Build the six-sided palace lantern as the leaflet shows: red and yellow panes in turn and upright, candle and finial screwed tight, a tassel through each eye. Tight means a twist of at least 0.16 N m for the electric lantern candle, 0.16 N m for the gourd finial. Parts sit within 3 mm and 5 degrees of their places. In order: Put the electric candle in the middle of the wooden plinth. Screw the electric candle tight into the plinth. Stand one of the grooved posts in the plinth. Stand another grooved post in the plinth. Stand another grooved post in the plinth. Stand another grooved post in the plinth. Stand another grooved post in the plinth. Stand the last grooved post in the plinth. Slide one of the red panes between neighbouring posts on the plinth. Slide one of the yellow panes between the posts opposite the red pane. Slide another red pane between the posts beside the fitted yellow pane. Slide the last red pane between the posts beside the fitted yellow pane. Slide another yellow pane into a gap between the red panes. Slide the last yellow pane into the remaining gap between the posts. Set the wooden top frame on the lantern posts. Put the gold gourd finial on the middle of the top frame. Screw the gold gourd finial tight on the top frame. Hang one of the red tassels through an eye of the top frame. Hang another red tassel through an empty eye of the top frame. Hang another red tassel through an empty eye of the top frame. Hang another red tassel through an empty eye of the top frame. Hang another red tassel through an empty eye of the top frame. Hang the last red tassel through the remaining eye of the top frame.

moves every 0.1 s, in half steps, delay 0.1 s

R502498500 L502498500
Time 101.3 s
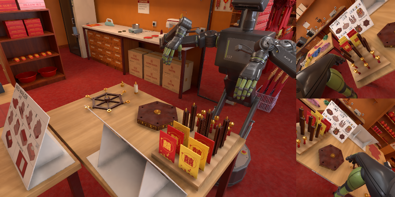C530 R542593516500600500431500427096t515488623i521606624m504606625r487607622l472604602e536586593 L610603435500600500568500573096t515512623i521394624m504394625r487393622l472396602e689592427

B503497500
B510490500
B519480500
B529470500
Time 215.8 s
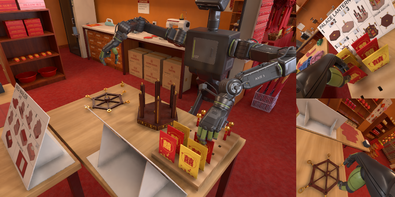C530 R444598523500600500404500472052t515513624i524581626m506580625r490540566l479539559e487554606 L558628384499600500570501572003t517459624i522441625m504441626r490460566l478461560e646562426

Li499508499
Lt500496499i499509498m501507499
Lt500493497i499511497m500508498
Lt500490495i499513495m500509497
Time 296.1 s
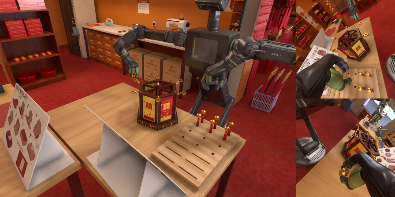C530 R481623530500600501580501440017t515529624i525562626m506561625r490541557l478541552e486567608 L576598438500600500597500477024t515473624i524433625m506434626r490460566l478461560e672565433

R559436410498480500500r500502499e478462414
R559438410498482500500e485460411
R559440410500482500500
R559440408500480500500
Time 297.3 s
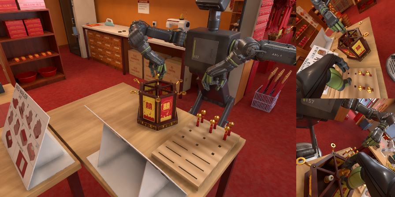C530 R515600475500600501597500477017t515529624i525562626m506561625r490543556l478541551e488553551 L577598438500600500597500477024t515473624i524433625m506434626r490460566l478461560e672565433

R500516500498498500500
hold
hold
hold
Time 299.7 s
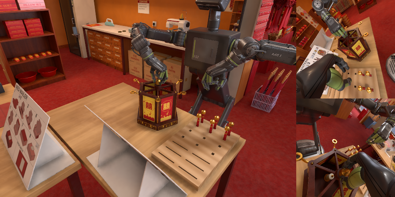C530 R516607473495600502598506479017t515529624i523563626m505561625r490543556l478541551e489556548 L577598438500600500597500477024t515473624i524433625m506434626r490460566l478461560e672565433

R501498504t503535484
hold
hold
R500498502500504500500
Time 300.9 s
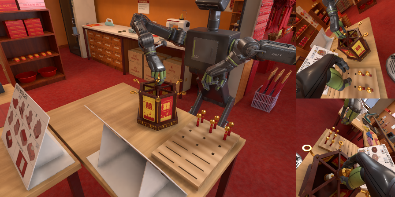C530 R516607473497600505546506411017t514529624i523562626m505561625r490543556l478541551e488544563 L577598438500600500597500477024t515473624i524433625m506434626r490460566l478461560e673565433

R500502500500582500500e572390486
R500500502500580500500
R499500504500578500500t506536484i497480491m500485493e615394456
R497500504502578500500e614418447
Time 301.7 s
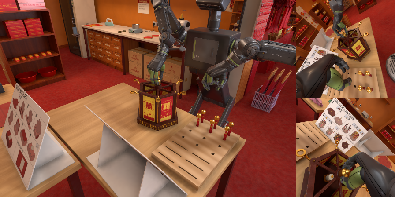C530 R515608473503600504428505431018t513528624i522561625m505561624r490543556l478541551e518513550 L577598438500600500597500477024t515473624i524433625m506434626r490460566l478461560e672565433

R499500504500596498500e482542447
R501502504500594498500e479552443
R501502504500594498500e475562442
R503502505500594498500e475570442
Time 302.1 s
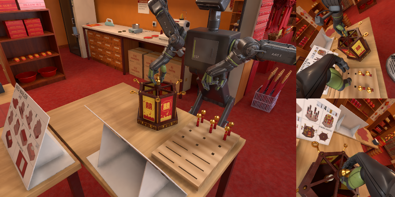C530 R515608473503600501400503493018t513528624i522561625m505561624r490543556l478541551e514522539 L577598438500600500597500477024t515473624i524433625m506434626r490460566l478461560e672565433

R501500506501594496500e489562445
R501500506501594496500
R503500505500592498500
R504500503500582498500
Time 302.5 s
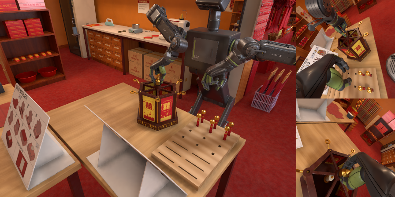C530 R515608474502600499418503557018t513528624i522561625m505561624r490543556l478541551e515532529 L577598438500600500597500477024t515473624i524433625m506434626r490460566l478461560e672565433

R502500502498564498500
R499500504498536498500
hold
R501500504
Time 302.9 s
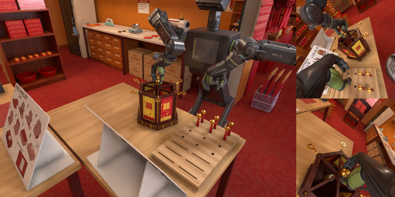C530 R515608474502600498440503580018t513528624i522561625m505561624r490543556l478541551e516536525 L577598438500600500597500477024t515473624i524433625m506434626r490460566l478461560e672565433

hold
Rt506537484m500486494
Rt504523492i499487496m500491497
Rt501504499i500498499m500498499
R502498502500490500500t500498500i500502500m500502500
R502498500504466503500t500497500i499504500m500504500
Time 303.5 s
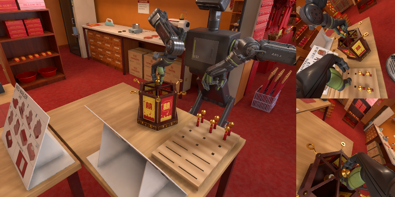C530 R515608474502600498439503579020t514526624i522562625m505561624r490543556l478541551e516535525 L577598438500600500597500477024t515473624i524433625m506434626r490460566l478461560e672565433

R502496500505438505500t500494500i499508500m500508500r500499501l500499501
R502496502503414505500t501488500i500514500m500515501r500500503l500499504
R499496504500400502500t501492500i502512500m501511501r500499504l500499503
R499498504500396500500i502506500r500497505l501498504
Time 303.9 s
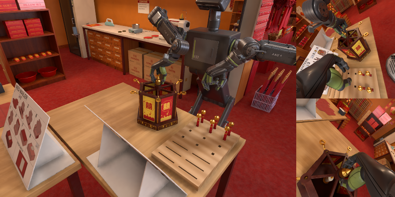C530 R516608473500600501412499548035t514520624i521571625m505570625r490543557l478541553e515532528 L577598438500600500597500477024t515473624i524433625m506434626r490460566l478461560e672565433

R499498504500398500500r500498506l501498503e441504562
R497498504500396500500t501501500l501499503
R498498502500396500500i500499500
R500498502500396500500r500500502l500500502e443518580
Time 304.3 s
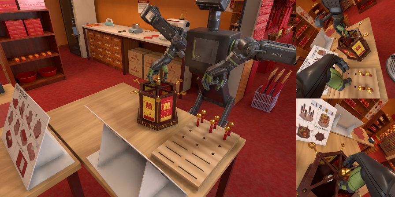C530 R515607473499600501407500464045t515517624i523577625m506576625r490540564l479539558e500532547 L577598438500600500597500477024t515473624i524433625m506434626r490460566l478461560e672565433

R502498502500398498500
R499498504500398498500e452534576
R497498504500404498500
R498498502498410500500
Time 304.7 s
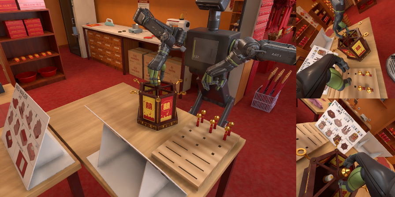C530 R516607473499600502458501409044t515517624i523577625m506576625r490540566l478538559e490539563 L577598438500600500597500477024t515473624i524433625m506434626r490460566l478461560e672565433

R498498500498420498500
R498498502500424498500
R500498502500424500500
R500500502500424500500
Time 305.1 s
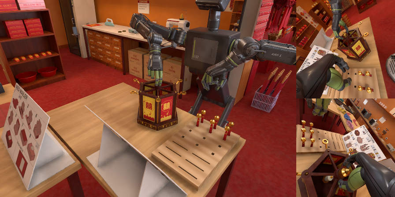C530 R515607473499600501509502400044t515517624i523577625m506576625r490540566l478538559e486546567 L577598438500600500597500477024t515473624i524433625m506434626r490460566l478461560e672565433

R500500502500420500500
R500498502500414498500
R502498502500406498500
R502498500500400500500e515536425
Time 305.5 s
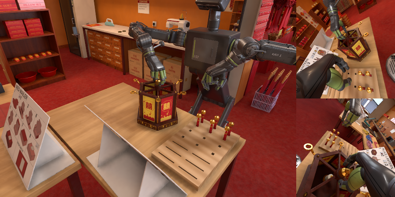C530 R515607473500600501569501428044t515517624i523577625m506576625r490540566l478538559e483561560 L577598438500600500597500477024t515473624i524433625m506434626r490460566l478461560e672565433

R502498500500396500500
R502498500500396500500e538514403
R502500502500402500500
R502498502500416502500
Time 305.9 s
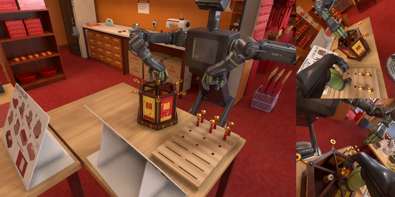C530 R515607473500600501600500495044t515517624i523577625m506576625r490540566l478538559e490565542 L577598438500600500597500477024t515473624i524433625m506434626r490460566l478461560e673564433

R501498504500442502500
R501498504500472502500
hold
hold
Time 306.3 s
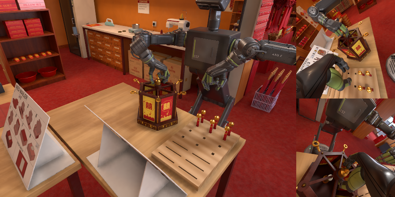C530 R516607473501600500596499529044t515517624i523577625m506576625r490540566l478538559e494566535 L577598438500600500597500477024t515473624i524433625m506434626r490460566l478461560e673564433

hold
R500498502t500510501i500489500m500489500
R500498502500498500500t500511501i500488500m500488500
Rt500511500i500488500m500487500
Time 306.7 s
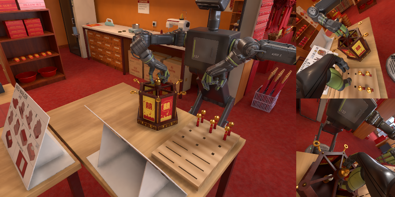C530 R516607473500600500596500529034t515522625i524571626m506571626r490540566l478538559e494566535 L577598438500600500597500477024t515473624i524433625m506434626r490460566l478461560e673564433

Rt500510500m500494500
Rt500500499i500499500
R499498504500504502500t501514496i499493498m500494497r500500499l501501499e500492498
R499498504500524502500t503528489i498485495m499487493r500500497l501501498e489492516
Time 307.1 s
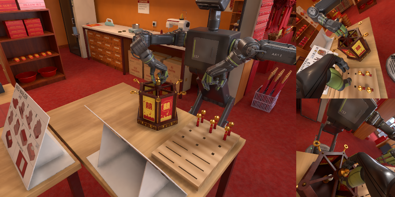C530 R516607473500600500595500530022t515527625i524565626m506564626r490540566l478538559e494565535 L577598438500600500597500477024t515473624i524433625m506434626r490460566l478461560e673565433

R499498504500548500500t504539482i497480492m499482490l501500497
R497496504500574500500t505537483r500500497l501500497
R497496504498592500500t505537483i497480492m499482491r500500497e460492580
R499496504498598502500r500500497l500500498
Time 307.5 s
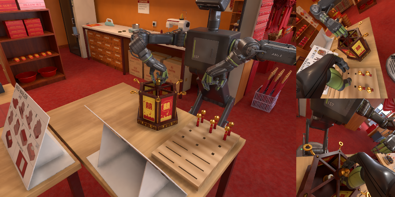C530 R515607473500600501599501489018t514530624i524564625m506562625r490540562l479539556e487564548 L577598438500600500597500477024t515473624i524433625m506434626r490460566l478461560e672565433

R501498504498600502500r500500497l500500498e473474586
R502496502498600500500
R499496504498596500500t507536483i495480492m502485493r500501497l500501498
R500496502498588500500e505436546
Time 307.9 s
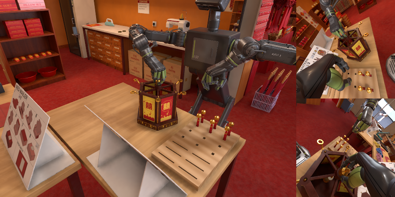C530 R515608473500600501567501426015t513531624i526563625m503560624r490540559l479539554e483558564 L577598438500600500597500477024t515473624i524433625m506434626r490460566l478461560e673565433

R502496502498582500500
R502496502500578500500i494479491r500501498l500501499
R501498504500576500500
R501498504500574500500
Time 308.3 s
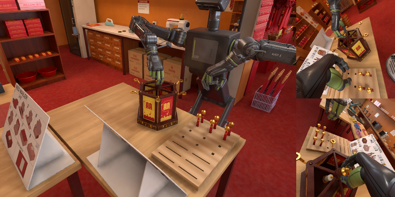C530 R515608473500600501513501401016t514531624i527564625m505560625r490541557l478541552e487543568 L577598438500600500597500477024t515473624i524433625m506434626r490460566l478461560e672565433

R502498502500580500500t507536483i494478491r499502499l500501499e514480470
R502498502502590500500
R502498502500594500500
R502498502500598500500
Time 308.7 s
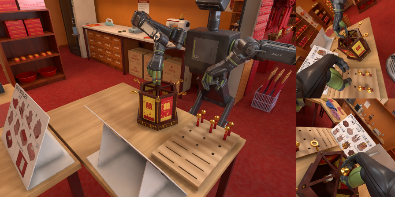C530 R515607473500600501454501411016t516531624i526564625m505560624r490543556l478542551e491538559 L577598438500600500597500477024t515473624i524433625m506434626r490460566l478461560e672565433

R502498502500600500500
R502498502502602500500e556478413
R502498502502602500500
R502498502502600500500
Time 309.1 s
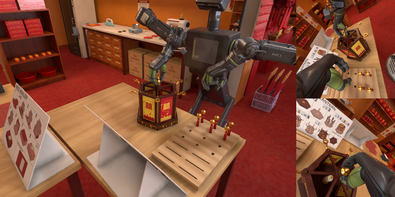C530 R515607473500600500410500456016t516531624i526564625m505560625r490543556l478542551e499534547 L577598438500600500597500477024t515473624i524433625m506434626r490460566l478461560e672565433

R502500502500600498500i494477490e551508429
R501500504500602498500e554504435
R503498505500590498500
R504500503500574498500
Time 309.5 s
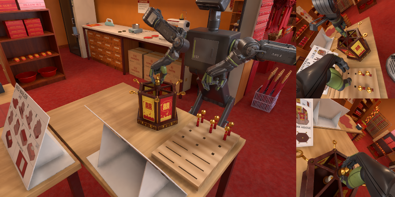C530 R515607473499600501406499535016t516531624i526564625m505560625r490543556l478542551e511535529 L577598438500600500597500477024t515473624i524433625m506434626r490460566l478461560e672564433

R502500502500548498500
R501498504500520498500
hold
R501498504500500500500
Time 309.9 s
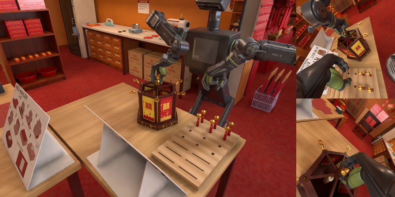C530 R516607473500600501420499560016t516531624i525564625m505559624r490543556l478542551e513537526 L577598438500600500597500477024t515473624i524433625m506434626r490460566l478461560e672564433

hold
R500498502t503528489i496481493m501489495
Rt501510497i498493498m500496498
R499496504498496500500t500499500i500501500m500501500
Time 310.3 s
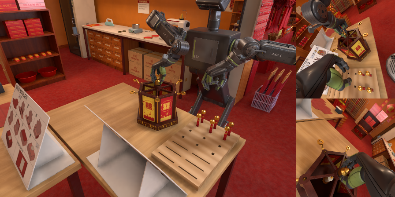C530 R516608473499600502420499560016t516530624i526565625m505560625r490543556l478542551e513537526 L577598438500600500597500477024t515473624i524433625m506434626r490460566l478461560e672564433

R499498504500472500500t500497500i500503500m499503500
R499498504500444500500t500496500i500505500m500505500e489482524
R499498504500418498500t499486500i499514500m500517500r500498504l501498504
R499498504500402498500t499488500i498510500m501518500l500499503
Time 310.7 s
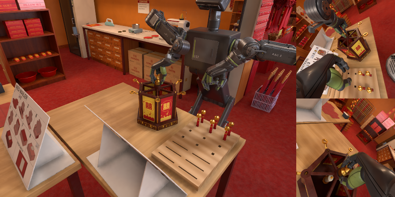C530 R516608473499600501407499536025t516526624i526569625m505564625r490543556l478542551e510534532 L577598438500600500597500477024t515473624i524433625m506434626r490460566l478461560e672565433

R499498504500394500500t499492500i498505500m501511500r500498507l501498506e454484566
R497498504500394500500t500499500m501502500r500500504l500499503
R500498502500392500500m501498500r500500504l500500503e445506583
R500498502500394498500t500501500l500500502
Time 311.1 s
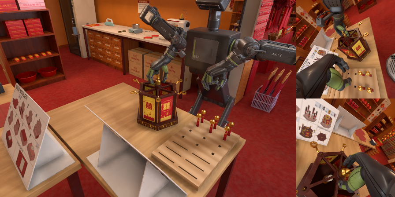C530 R515607473499600501405500469047t515516624i524577626m506579625r490541562l478539556e502532543 L577598438500600500597500477024t515473624i524433625m506434626r490460566l478461560e672564433

R500498502500392498500r500500502l501499502e444530587
R499498504498394498500r500500502l501500501
R499498504498406500500l501500501
R498498502498416500500r500499501e471538543
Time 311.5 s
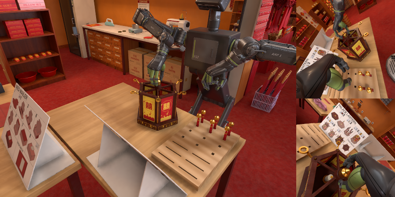C530 R516607473499600502455501411045t515517624i524577626m506577625r490541565l479539559e491538561 L577598438500600500597500477024t515473624i524433625m506434626r490460566l478461560e672565433

R498498500500422498500
R500498500500424498500
R500500502500426500500
R498498502500424500500
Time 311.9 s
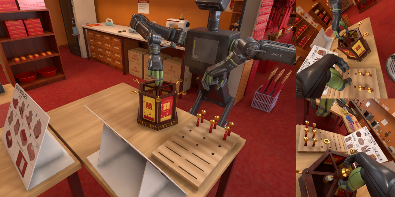C530 R516608473499600501520501402045t515517624i524577626m506577625r490540566l479539559e485550567 L577598438500600500597500477024t515473624i524433625m506434626r490460566l478461560e672565433

R500498502500418500500
R502498502500414500500
R502498502500406500500
R502498502500396498500e518536422
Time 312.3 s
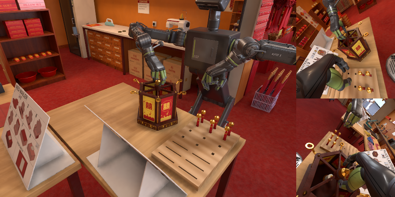C530 R515607473499600501572502431045t515517624i524577626m506577625r490540566l479539559e484561559 L577598438500600500597500477024t515473624i524433625m506434626r490460566l478461560e672565433

R502500500500392498500
R502498500500394500500
R502498502500406502500e544506411
R501498504500424502500
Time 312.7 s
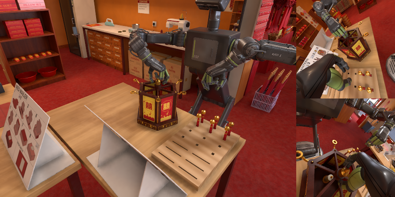C530 R515607473501600500600499493045t515517624i524577626m506577625r490540566l479539559e488565545 L577598438500600500597500477024t515473624i524433625m506434626r490460566l478461560e672565433

R501498504502454502500
R499500504502482502500
hold
hold
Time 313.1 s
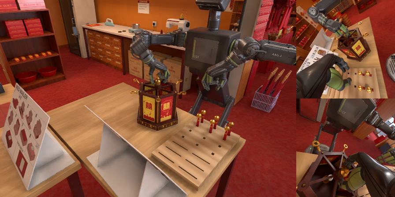C530 R516607473500600501596500529045t515517624i524577626m506577625r490540566l479539559e494566535 L577598438500600500597500477024t515473624i524433625m506434626r490460566l478461560e672565433

Rt500503500i500496500m500497500
R502496502500498500500t500512500i500488500m500489500
Ri500487500m500489500
R500498502t500511500i500487500m500489500
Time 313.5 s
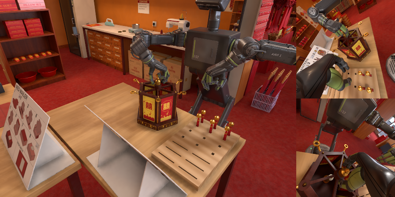C530 R516607473500600501595500530031t515524624i524569626m506570625r490540566l479539559e494565535 L577598438500600500597500477024t515473624i524433625m506434626r490460566l478461560e672565433

Ri500494499m500495500
R499498504500504502500t500497500i500499499m500496500
R499498504500524502500t500507498i499493498m500497499e488494520
R499498504500550500500t502523492i498486496m499491496r500500498l500500498
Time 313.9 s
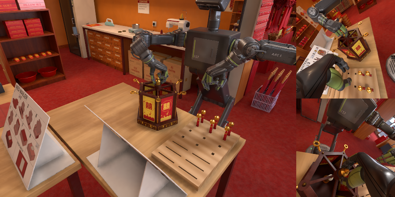C530 R516607473499600501596500528023t515526625i524564626m506563625r490540566l479539559e493565536 L577598438500600500597500477024t515473624i524433625m506434626r490460566l478461560e672565433

R497498504498574500500t504537485i497481494m499486493r500500497
R499498504498590500500t506535485i496482493m499486493r500500497l501500497e459494582
R499496504498598500500t507536484i495480492m500484493r500500497
R499496504498600500500m500484492r500500497l501501498e473474586
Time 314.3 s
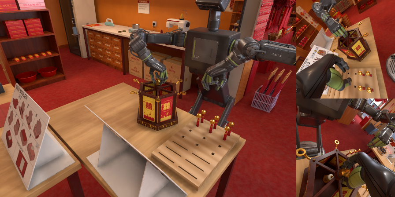C530 R515608473499600501596501472017t513530624i525562626m505562624r490540563l479539557e485564552 L577598438500600500597500477024t515473624i524433625m506434626r490460566l478461560e672565433

R499498504498600502500i496479491r500500497l500500498
R501498504498596502500r500500497l500500498
R502498502498590500500e503440545
R500498502498582500500t508536483r500501497l500501498
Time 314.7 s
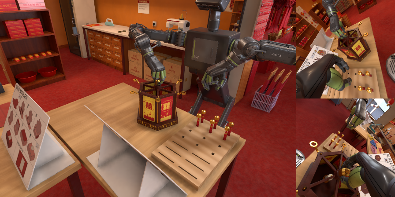C530 R515608473499600501553501415017t513530624i526562625m506562624r490540559l479539554e484554566 L577598438500600500597500477024t515473624i524433625m506434626r490460566l478461560e672565433

R500498502500578500500
R501498504500574500500t508534485i495481493m499485493l500501498e525436497
R501498504500574500500t508530487i495482493m499487494r500501499
R501498504502580500500t507527490i496484494m500489495r500501499l500501499e516480471
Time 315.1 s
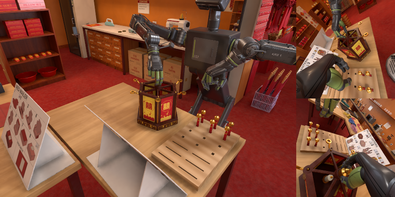C530 R515608473500600501507501400017t514530624i526562625m506562625r490541557l478541552e487544567 L577598438500600500597500477024t515473624i524433625m506434626r490460566l478461560e672565433

R502498502502590500500
R500500502500596500500t506527489i496482494r500501499
R502500502500598500500t506531487i495480493m500487494
R504498503500600500500t506534484i495478491m499486493r499501499
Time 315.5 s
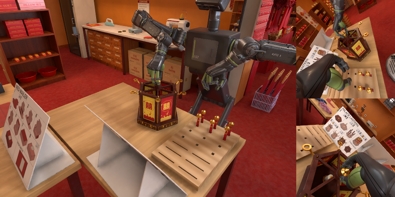C530 R515608473500600501439500421018t516530624i525563626m506562624r490542556l478541551e493537555 L577598438500600500597500477024t515473624i524433625m506434626r490460566l478461560e672565433

R502500502500600500500t505536483i496477490m499485492e554478415
R502500502502600500500
R502498502502602500500
R503498505502600498500e549510428
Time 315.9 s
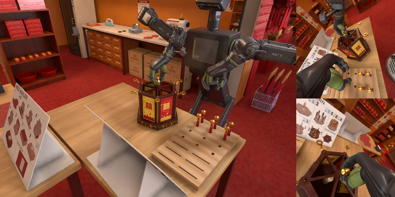C530 R515608473499600500404499473016t514531624i527562625m505561624r490543556l478542551e501534542 L577598438500600500597500477024t515473624i524433625m506434626r490460566l478461560e672565433

R503498505500598498500e551506437
R501498504500590500500
R502498502500574500500t509535484i493478491
R502498502500548498500
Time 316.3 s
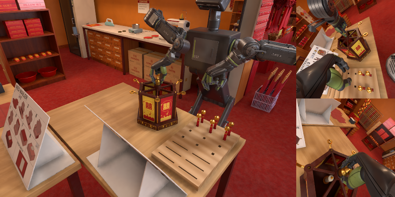C530 R515608473499600500409499542015t513531623i528562625m505561624r489543556l478542551e511536529 L577598438500600500597500477024t515473624i524433625m506434626r490460566l478461560e672565433

R502498502500520498500t509528489i492481493m501489495r500501500
R501498504t509524491i491482493m501491496
Rt509523491m501492497
Rt506522492i495481493m500493497
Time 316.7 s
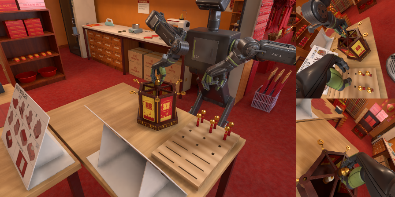C530 R516608473499600501420499560017t517530624i525564626m505560624r490543556l478542551e513538526 L577598438500600500597500477024t515473624i524433625m506434626r490460566l478461560e672565433

Rt501511497i498490497m500497499
R500496502t497500500i501499500m500501500
R500496502500484500500t497498500i501502500m500504500e501490506
R499498504500456500500t497496500i500504500m500506500
